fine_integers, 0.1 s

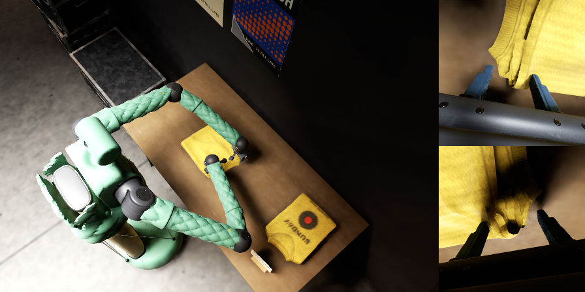R 551 -159 40, 0 11 -99, -5 -99 -11, 82. L 755 -181 40, 0 11 -99, 5 99 11, 62. Base. Camera 95 -910 2184, 26 36 -90, 78 -62 -3
55114,-15936,3976,-30303,743,88,8175,75535,-18100,4032,-794,-31346,-1697,6196,0,0,0

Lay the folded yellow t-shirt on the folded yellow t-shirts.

55130,-15843,2793,-30297,748,67,8176,75268,-18065,2702,-787,-31353,-1703,6196,0,3,1
